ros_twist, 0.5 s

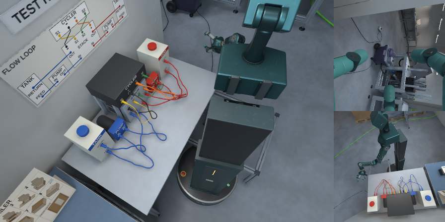R 627 181 1112, 70 65 -30, 59 -29 75, 70, tips 0 -44 152, 38 22 153, -37 22 152. Base. Camera -485 115 2055, 47 18 -86, 25 -97 -6

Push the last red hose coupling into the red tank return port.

twist: {linear: {x: 0.031, y: -0.037, z: 0.018}, angular: {x: -0.02, y: -0.03, z: -0.15}}
gripper: {position: 0.070}
thumb: {thumb_x: 0.000, thumb_y: 0.000, thumb_z: 0.000}
index: {index_x: 0.000, index_y: 0.000, index_z: 0.000}
middle: {middle_x: 0.000, middle_y: 0.000, middle_z: 0.000}
cmd_vel: {linear: {x: 0.000, y: 0.000}, angular: {z: 0.000}}
